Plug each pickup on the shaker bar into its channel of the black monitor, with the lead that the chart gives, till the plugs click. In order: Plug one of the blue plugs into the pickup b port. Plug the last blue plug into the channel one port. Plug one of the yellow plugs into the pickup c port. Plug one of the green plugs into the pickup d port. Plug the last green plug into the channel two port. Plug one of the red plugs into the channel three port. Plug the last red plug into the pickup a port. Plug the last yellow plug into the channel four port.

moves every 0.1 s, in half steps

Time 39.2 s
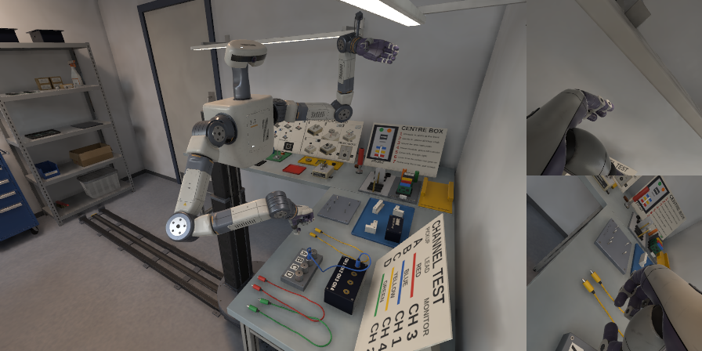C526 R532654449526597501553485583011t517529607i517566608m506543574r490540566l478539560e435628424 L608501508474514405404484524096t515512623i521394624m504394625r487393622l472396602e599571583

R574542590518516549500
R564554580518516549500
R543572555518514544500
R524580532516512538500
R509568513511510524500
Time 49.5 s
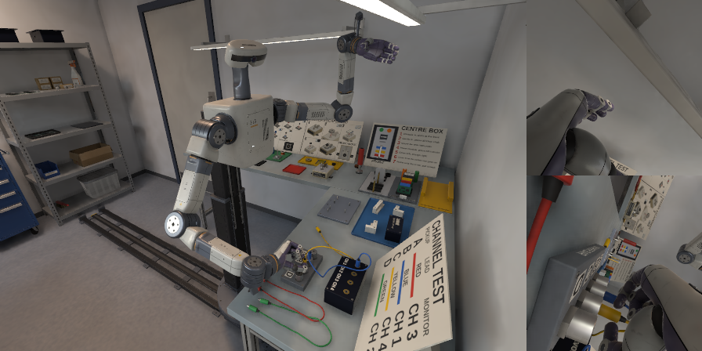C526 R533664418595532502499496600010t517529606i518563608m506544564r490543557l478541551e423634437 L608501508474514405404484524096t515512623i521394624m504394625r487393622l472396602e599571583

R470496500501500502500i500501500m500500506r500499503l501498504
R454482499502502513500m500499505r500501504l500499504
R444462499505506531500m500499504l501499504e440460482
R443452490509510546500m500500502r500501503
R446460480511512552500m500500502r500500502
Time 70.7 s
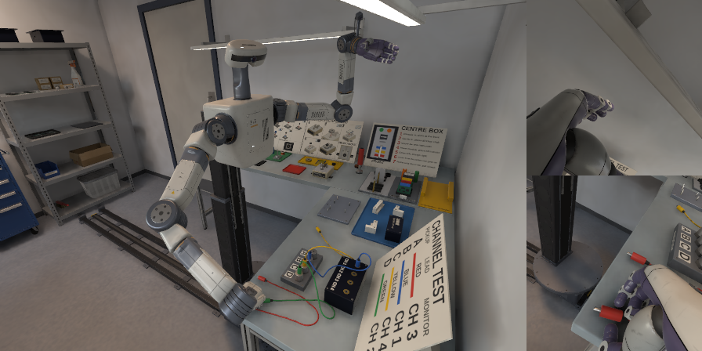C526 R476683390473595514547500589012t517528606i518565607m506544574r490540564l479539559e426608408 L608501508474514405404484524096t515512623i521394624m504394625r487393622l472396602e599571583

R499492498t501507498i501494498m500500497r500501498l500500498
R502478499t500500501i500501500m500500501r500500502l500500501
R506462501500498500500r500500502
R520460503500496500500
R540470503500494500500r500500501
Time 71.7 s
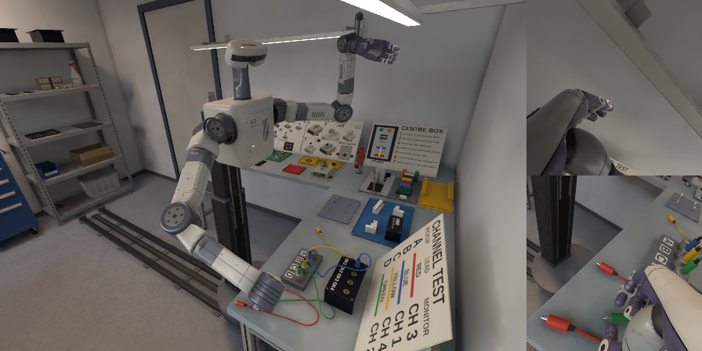C526 R492675391472595512539500592011t517528607i518566607m506544574r490540566l479539560e437609406 L608501508474514405404484524096t515512623i521394624m504394625r487393622l472396602e599571583

R528502504
R514500502
hold
hold
R500500500500498500500
R500500500500492500500
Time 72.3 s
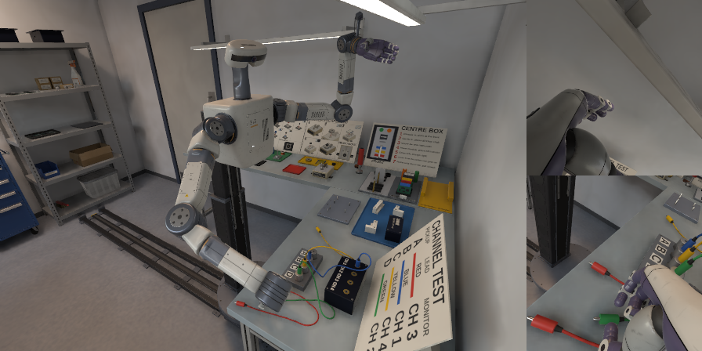C526 R496675391471595511537500593011t517528607i518566607m506544574r490540566l479539560e441610406 L608501508474514405404484524096t515512623i521394624m504394625r487393622l472396602e599571583

R501502502500484500500
R504502505500474500500
R506500505500466500500
R505500506500462500500
R505502506500462500500e527490493
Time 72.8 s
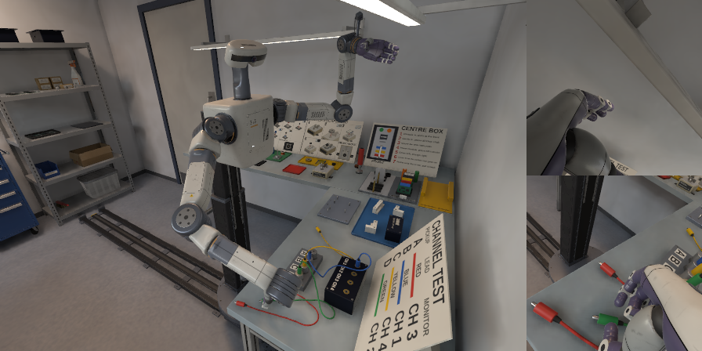C526 R496675392470595505516500599011t517528607i518566607m506544574r490540566l479539560e445610406 L608501508474514405404484524096t515512623i521394624m504394625r487393622l472396602e599571583

R504512505500468500500e525492494
R501520502498476501500
R501530502
R501534502501496502500
R500528500
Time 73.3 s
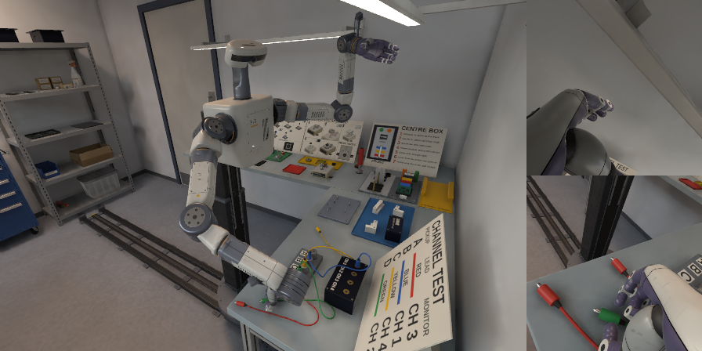C526 R497681392469595499498500600011t517528607i518566607m506544574r490540566l479539560e451610406 L608501508474514405404484524096t515512623i521394624m504394625r487393622l472396602e599571583

R500518500500500500500
R500508500
hold
hold
hold
Rt499505500i500496500
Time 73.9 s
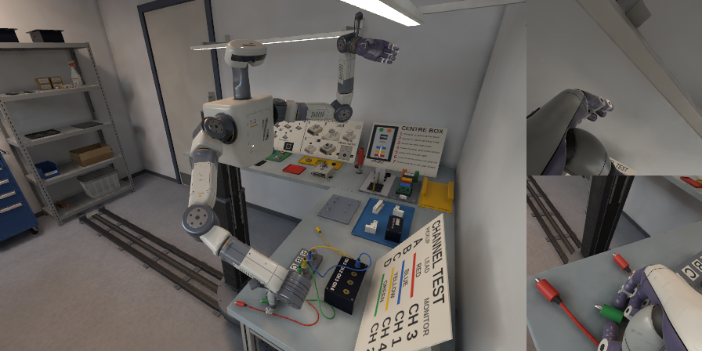C526 R497683392469595499498500600011t518529606i518566607m506544574r490540566l479539560e452611406 L608501509474514405404484524096t515512623i521394624m504394625r487393622l472396602e599571583

R498506501
Rt500505500i501496500
Ri501496500
Ri501496500
Ri500496500
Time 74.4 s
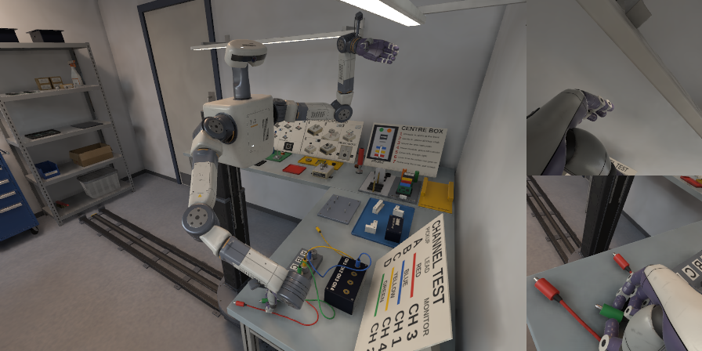C526 R497683392469595499498501600004t518533606i519560607m507544574r490540566l479539560e451611406 L608501509474514405404484524096t515512623i521394624m504394625r487393622l472396602e599571583

Rt500499500i500499500
Rt500504498i500496498m500500498r500500498l500500499
Rt500508497i501493497m500500497r500500497l501500497
Rt500509496i501492496m500500497
Ri501492497m500500497r500500497l501500497
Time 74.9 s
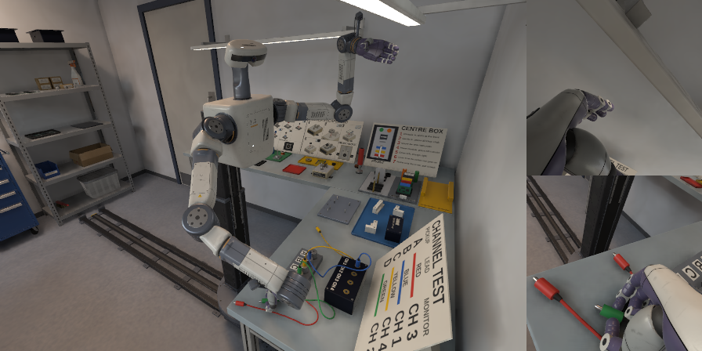C526 R497683392469595499498500600002t518534605i519558607m507544572r490540564l479539558e452611406 L608501509474514405404484524096t515512623i521394624m504394625r487393622l472396602e599571583

Rt500509497m500500497r500500497
R498496501502502499500t501512495i502489495m500500497r500500497l500500498
R498486501502502496500t501513494i502488494m500500497r500500497l500500498
R500462500501500492500t501512494i502489494m500500497l500500498
R504434499499500486500t501507497i502493497m500500497r500501497l500501498
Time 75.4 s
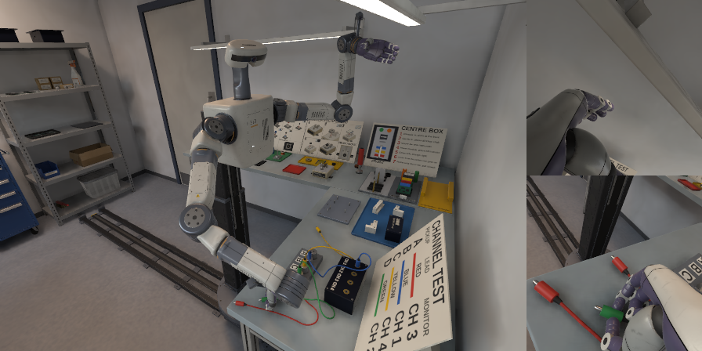C526 R497680392472596500499500600001t518535606i518557607m507544567r491540559l479539554e449610405 L608501508474514405404484524096t515512623i521394624m504394625r487393622l472396602e599571583

R507408500499500481500t500506498i501494498m500500497l500501498e451458477
R511392502501502477500i501493497m500500497e445444473
R517382503501502474500t501508496i501492495m500501498r499501499l500501499
R518380504501502472500t502510495i502490494l500501499
R521380502502504469500t502511494i502489494r499501499
